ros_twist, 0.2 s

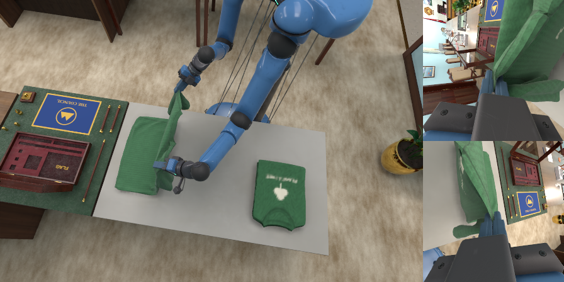R 471 73 382, 70 15 -69, 69 -38 62, 5. L 663 398 365, 69 -52 -50, -44 24 -86, 7. Base. Camera 594 755 1396, -17 -35 -92, -94 35 4

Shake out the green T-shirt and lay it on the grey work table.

right_twist: {linear: {x: -0.003, y: 0.006, z: -0.073}, angular: {x: 0.04, y: 0.01, z: 0.02}}
right_gripper: {position: 0.000}
left_twist: {linear: {x: 0.000, y: 0.005, z: -0.066}, angular: {x: -0.09, y: 0.14, z: -0.24}}
left_gripper: {position: 0.006}
cmd_vel: {linear: {x: 0.000, y: 0.000}, angular: {z: 0.00}}
